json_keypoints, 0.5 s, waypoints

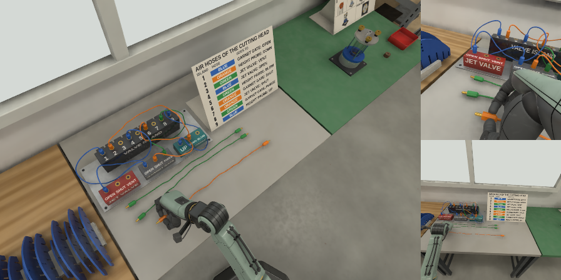R 584 181 20, -3 42 -91, 100 4 -1, 3, tips 22 38 129, 25 67 130, 8 54 76, -13 52 68. Base. Camera 384 187 948, 36 -30 -88, -52 -85 7
{"arm": {"points": [587.6, 130.5, 128.9, 572.7, 180.5, 20.2, 595.2, 181.5, 20.0], "thumb": [22.2, 38.4, 129.0], "index": [24.9, 66.7, 129.6], "middle": [8.4, 53.6, 75.7], "ring": [-13.4, 52.2, 67.6]}, "base": [0.0, 0.0, 0.000]}

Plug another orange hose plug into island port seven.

{"arm": {"points": [589.6, 129.2, 141.4, 575.3, 180.1, 33.2, 595.3, 181.1, 32.9], "thumb": [22.5, 41.0, 127.8], "index": [25.4, 64.6, 128.6], "middle": [8.4, 53.6, 77.2], "ring": [-13.4, 51.0, 69.7]}, "base": [-0.5, 0.0, -0.001]}
